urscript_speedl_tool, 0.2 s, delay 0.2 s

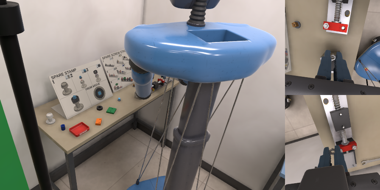R 239 811 1618, -2 100 9, -71 -7 70, 12. L 86 821 1484, -10 98 19, 70 20 -68, 12. Base. Camera 1782, 4 53 85, 100 -8 0

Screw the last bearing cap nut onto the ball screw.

speedl(in_tool([-0.081, 0.028, 0.058, 0.12, 0.15, -0.42]), a=5) # right
rq_move(255) # right
speedl(in_tool([0.120, 0.030, 0.036, -0.35, -0.22, -0.39]), a=5) # left
rq_move(255) # left
set_base([0.000, 0.000, 0.00])
